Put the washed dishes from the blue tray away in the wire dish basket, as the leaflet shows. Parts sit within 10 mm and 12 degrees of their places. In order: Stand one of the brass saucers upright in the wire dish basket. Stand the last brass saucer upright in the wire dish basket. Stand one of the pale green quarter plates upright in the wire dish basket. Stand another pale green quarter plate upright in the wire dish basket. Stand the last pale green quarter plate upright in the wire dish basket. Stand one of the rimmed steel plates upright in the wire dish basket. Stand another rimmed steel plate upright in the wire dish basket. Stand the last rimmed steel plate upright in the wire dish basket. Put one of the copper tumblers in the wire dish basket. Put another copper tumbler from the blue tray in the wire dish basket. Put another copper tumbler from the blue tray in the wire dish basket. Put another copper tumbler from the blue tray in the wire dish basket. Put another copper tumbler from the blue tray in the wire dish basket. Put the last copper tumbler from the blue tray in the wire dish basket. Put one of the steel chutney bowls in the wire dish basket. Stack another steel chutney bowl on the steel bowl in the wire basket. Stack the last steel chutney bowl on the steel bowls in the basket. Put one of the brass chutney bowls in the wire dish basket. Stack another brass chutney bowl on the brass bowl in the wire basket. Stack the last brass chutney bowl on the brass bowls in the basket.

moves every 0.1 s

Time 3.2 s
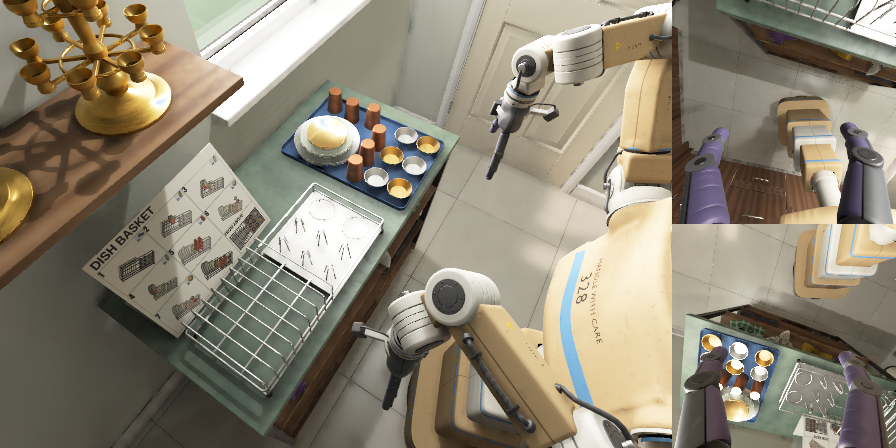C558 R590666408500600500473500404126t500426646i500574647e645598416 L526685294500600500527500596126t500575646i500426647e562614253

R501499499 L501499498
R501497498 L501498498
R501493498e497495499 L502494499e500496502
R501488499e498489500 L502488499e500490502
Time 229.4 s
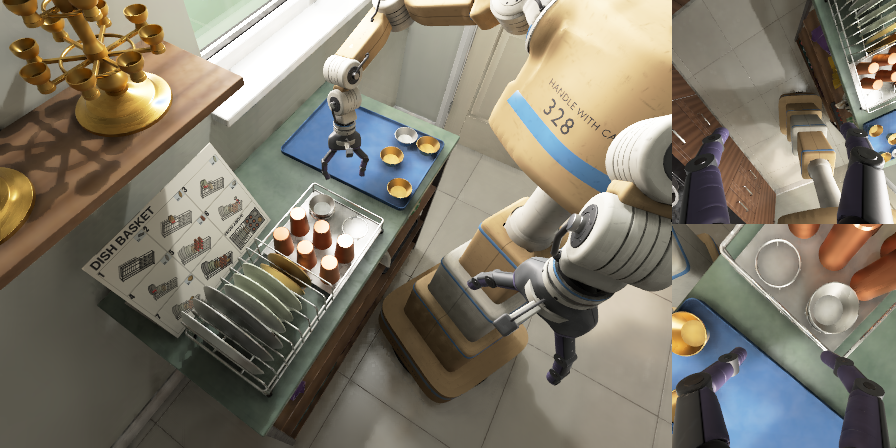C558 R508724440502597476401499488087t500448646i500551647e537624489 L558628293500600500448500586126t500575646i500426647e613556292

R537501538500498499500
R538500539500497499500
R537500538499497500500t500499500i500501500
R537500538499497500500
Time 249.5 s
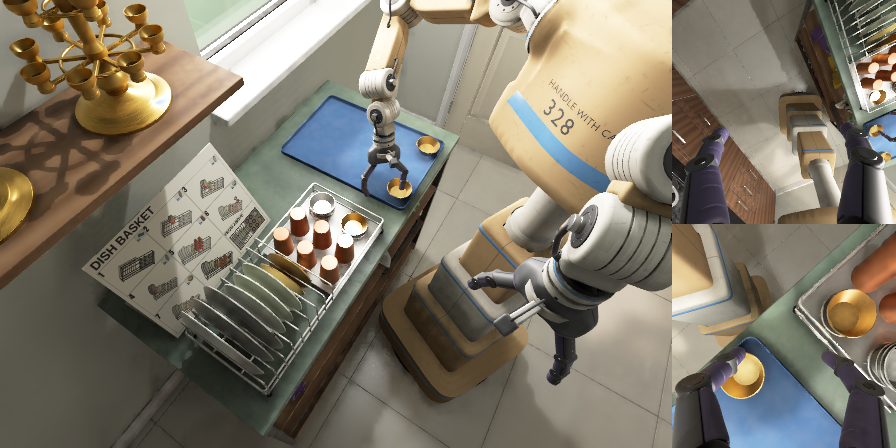C558 R537727427510593464403501476089t500447646i500552647e542626494 L558628293500600500448500586126t500575646i500426647e613557292

R534500533494487498500
R529503527495489499500
R522506521496492500500
R514508513498495500500
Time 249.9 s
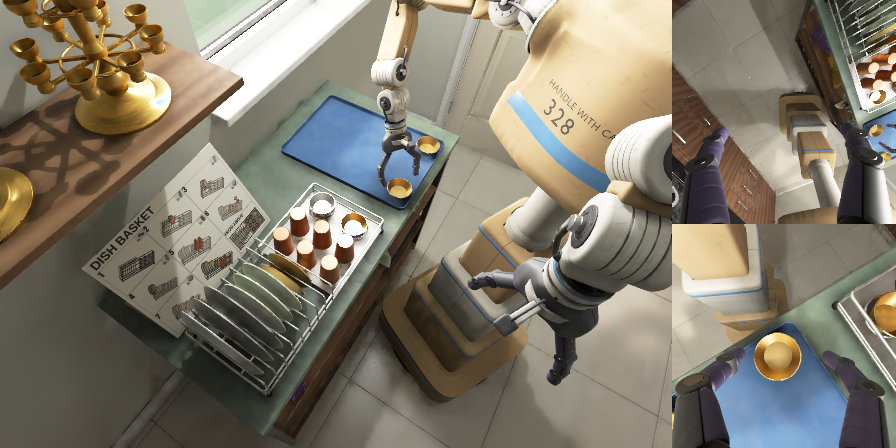C558 R549728439518590459408500460090t500447646i500553647e547621500 L558628293500600500448500586126t500575646i500426647e613557292

R506509505
hold
R501501500
hold
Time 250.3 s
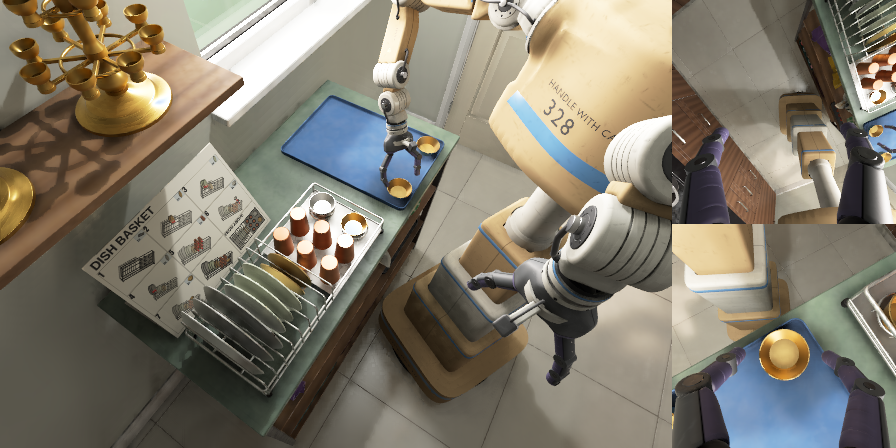C558 R550731441519589459409500459090t500447646i500553647e547622499 L558628293500600500448500586126t500575646i500426647e613557292

hold
hold
R501508499
R501517499499500500500
R501522499e497518489
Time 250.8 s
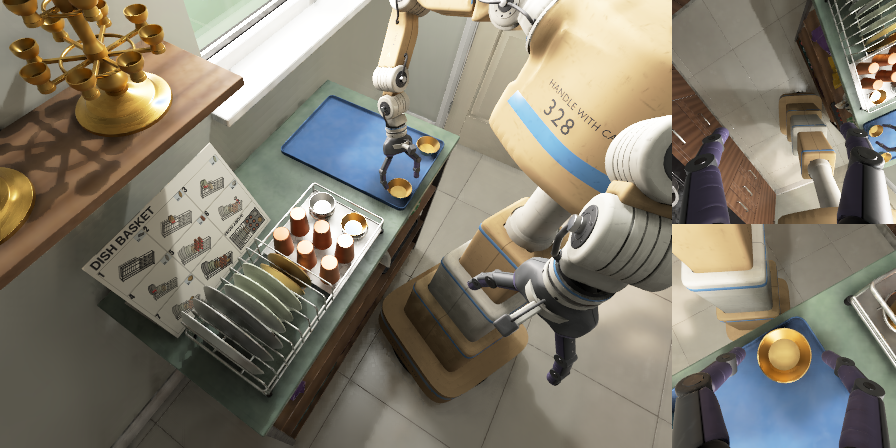C558 R550735441519589459409500459090t500447646i500553647e547625498 L558628293500600500448500586126t500575646i500426647e613557292

R501522499
R501517499
R502510500
R502504499
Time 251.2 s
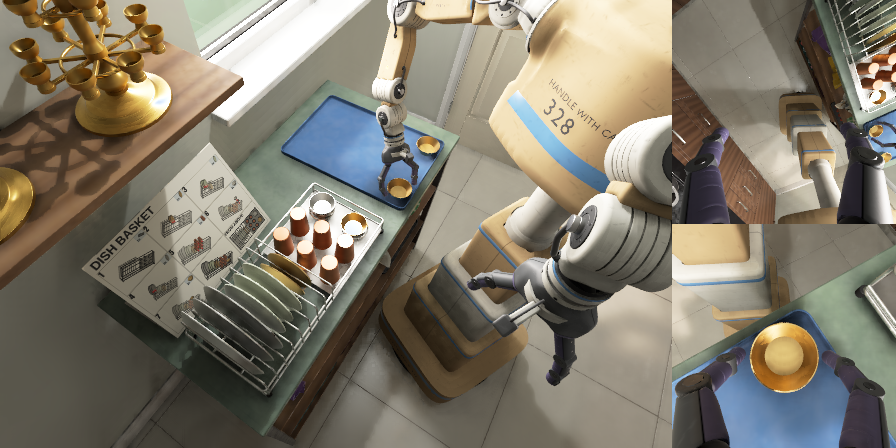C558 R550743440519589458409500459090t500447646i500553647e547631495 L558628293500600500448500586126t500575646i500426647e613557292

hold
hold
Rt500506500i500495500
R501499500t500512500i500489500
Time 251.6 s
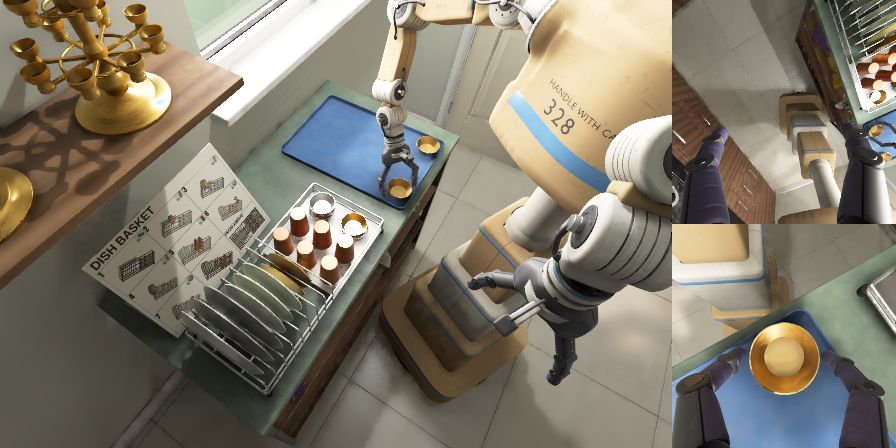C558 R550744440519589458409500459084t500450646i500551647e547632494 L558628293500600500448500586126t500575646i500426647e613557292

Ri500488500
Rt500499500i500498500
Rt500499500i500496500
hold
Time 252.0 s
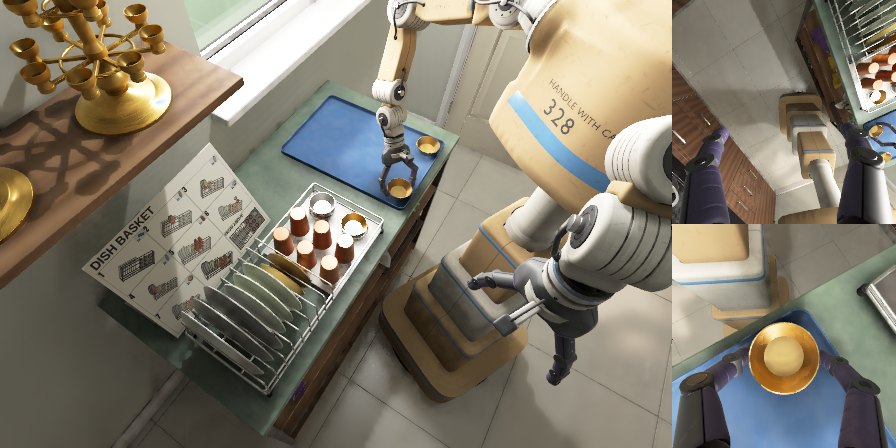C558 R550744440519589458409500459074t500454646i500544647e547632494 L558628293500600500448500586126t500575646i500426647e613557292

Rt500504500i500494500
Rt500505500i500494500
Rt500506500i500493499
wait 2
R501489500
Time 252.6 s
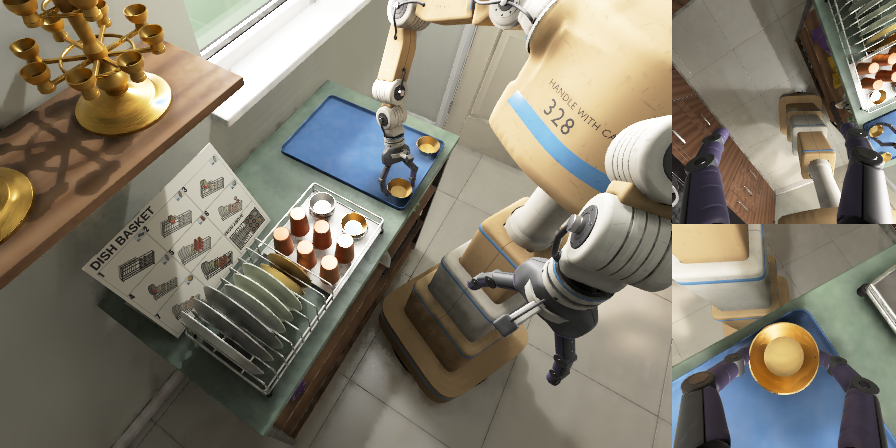C558 R550743440519589458409500459071t500455646i500543646e547632494 L558628293500600500448500586126t500575646i500426647e613557292

R500478499
R497469496500501500500
R492463490500504500500
R483466481500508500500
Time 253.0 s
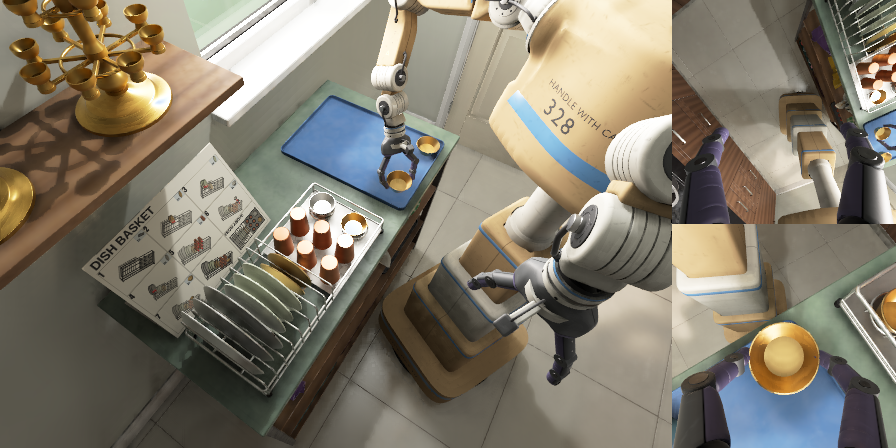C558 R547730437516589458407500463071t500455646i500543646e546623498 L558628293500600500448500586126t500575646i500426647e613557292

R475473473500511499500
R470483468500512499500
R467490465500513500500
R466493464500514500500
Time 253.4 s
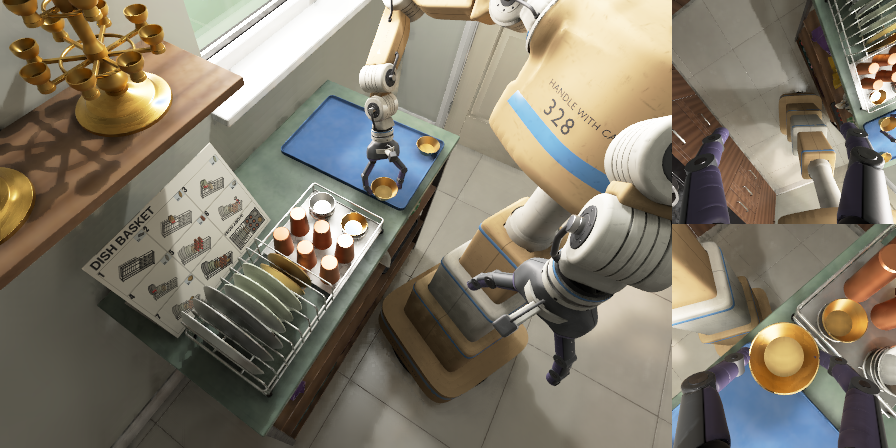C558 R532724423509589456402501481071t500455646i500543646e543624495 L558628293500600500448500586126t500575646i500426647e613557292

R466493464499515501500
R467493465500515501500
R468494466500514500500
R474498471500511500500e487511475
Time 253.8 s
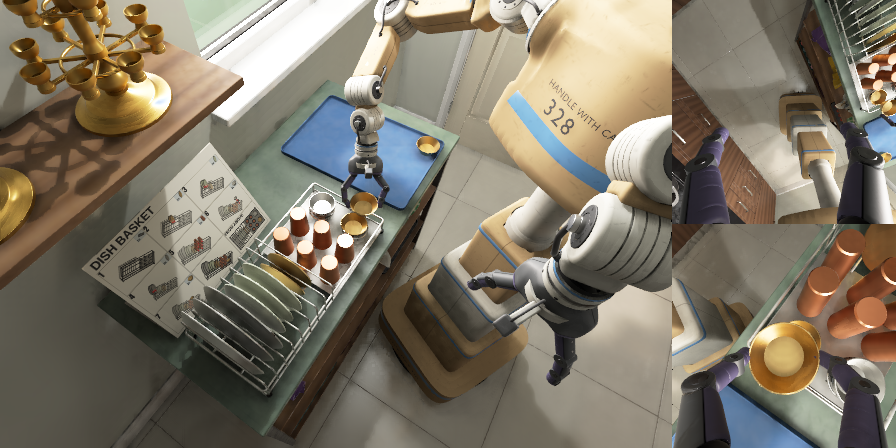C558 R518722408500589454400501502071t500455646i500543646e538631485 L558628293500600500448500586126t500575646i500426647e613556292

R480502478500509501500
R488505486500506501500
R496508495
R501506499
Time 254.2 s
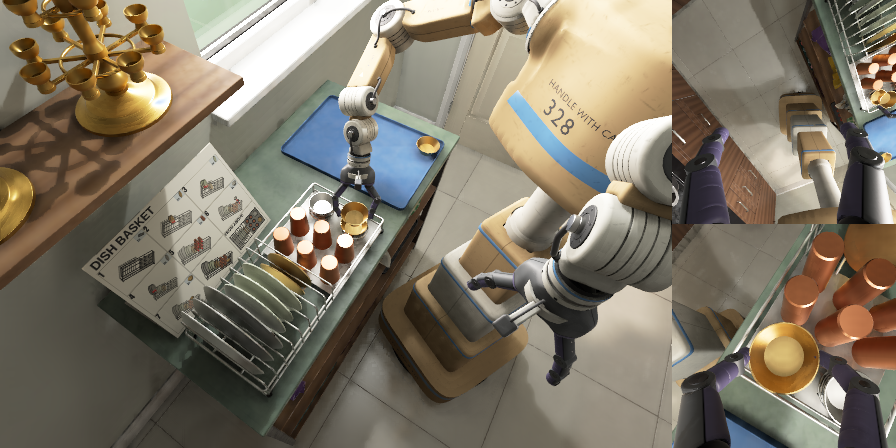C558 R512726403496589454400501509071t500455646i500543646e535634479 L558628293500600500448500586126t500575646i500426647e613556292

R502501500
hold
hold
R503507499
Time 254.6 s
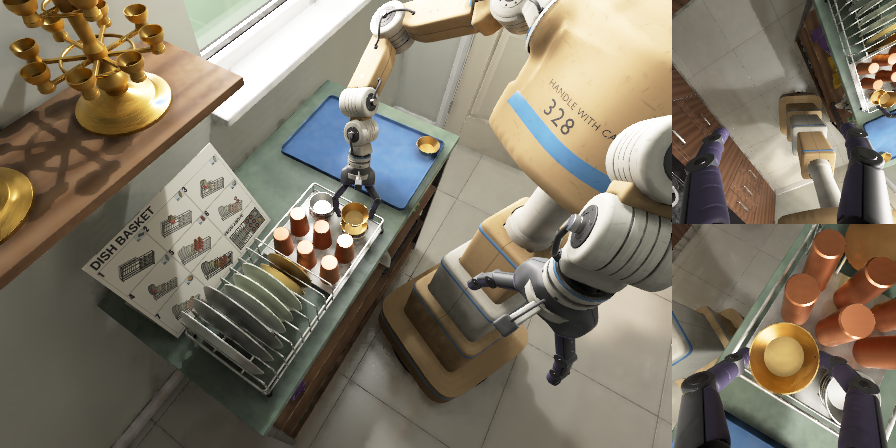C558 R513726403496589454400500509071t500455646i500543646e535635479 L558628293500600500448500586126t500575646i500426647e613556292

R505515500
R505518500
R503517500
R502513500
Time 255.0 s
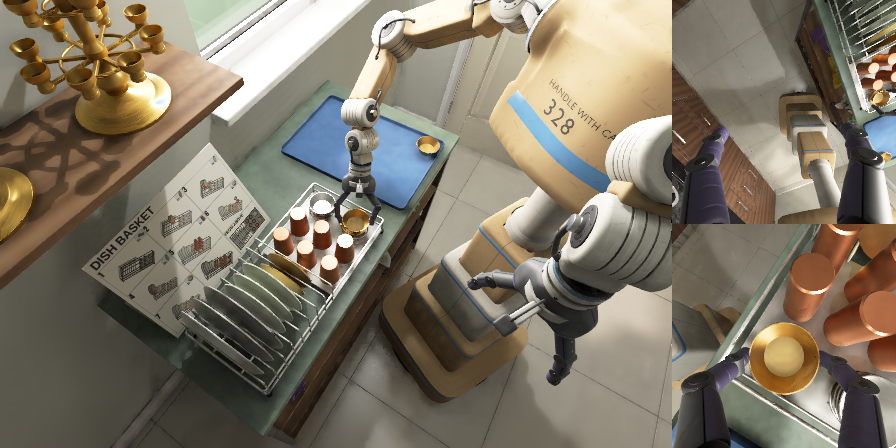C558 R514734403497589454400501509071t500455646i500543646e537639476 L558628293500600500448500586126t500575646i500426647e613556292

R501507500t500504500i500495500
Rt500501500i500498500
Rt500499500i500501500
Rt500497500i500503500
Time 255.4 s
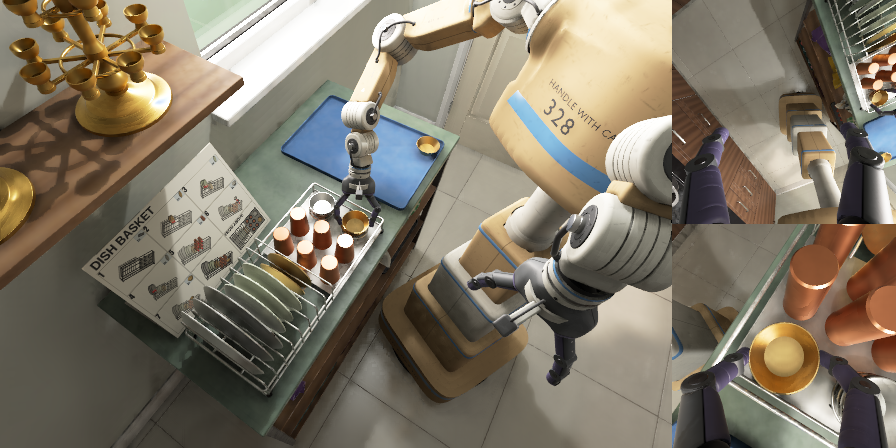C558 R514736403496589454400501509073t500454646i500544646e537640475 L558628293500600500448500586126t500575646i500426647e613556292

Ri500502500
hold
Rt500494500i500506500
Rt500495500i500507500
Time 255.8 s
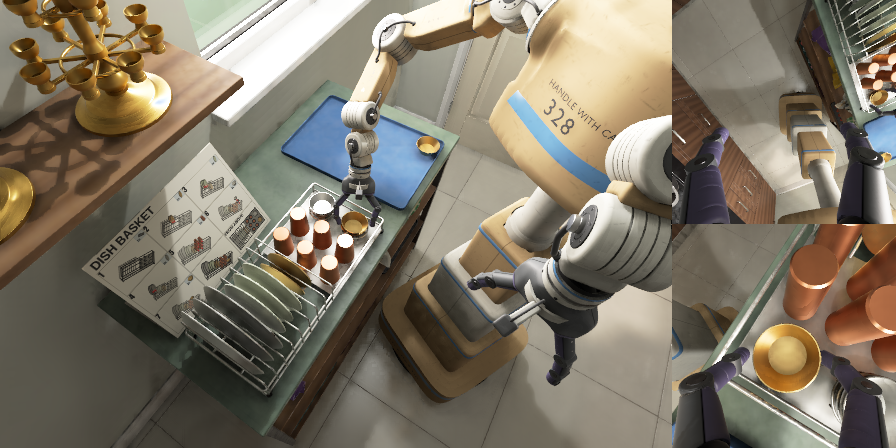C558 R514736403496589454400500509082t500450646i500548647e537640475 L558628293500600500448500586126t500575646i500426647e613556292

hold
Ri500502500
hold
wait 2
R502489501
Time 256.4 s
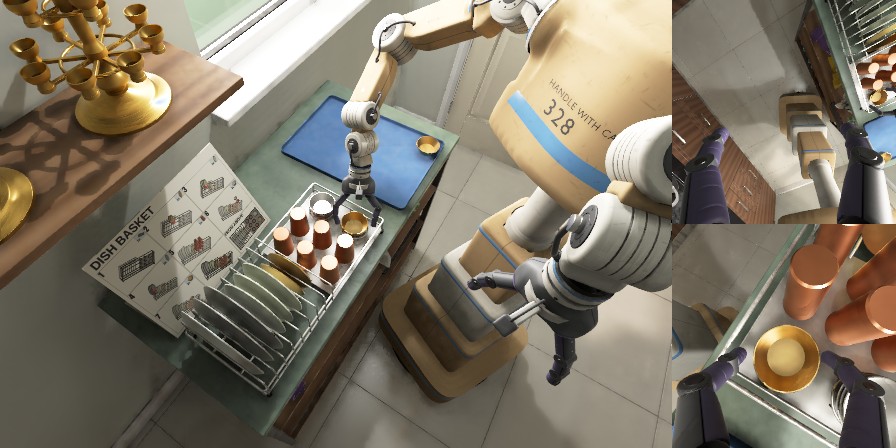C558 R514736403496589454400500509087t500448646i500552647e537640475 L558628293500600500448500586126t500575646i500426647e613556292

R503479502
R509472509501499501500
R517471519502496501500
R526481530502494500500
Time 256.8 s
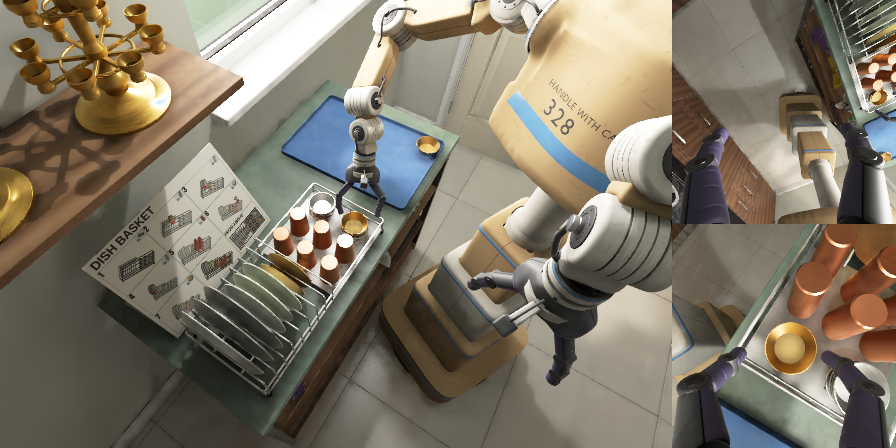C558 R517726408496590456400499507088t500448646i500552647e538634483 L558628293500600500448500586126t500575646i500426647e613556292

R532492538503493500500
R534499541503493500500
R534500541503492500500t500499500
R534500541503492500500
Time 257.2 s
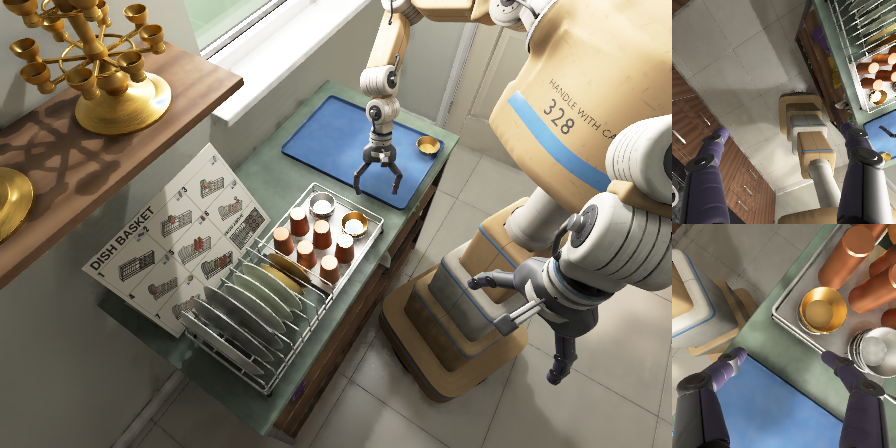C558 R531724425500592460400498496088t500448646i500552647e543625495 L558628293500600500448500586126t500575646i500426647e613556292

R534501540503492500500
R533501540503493500500
R533500540503493500500i500501500
R534500540504492501500
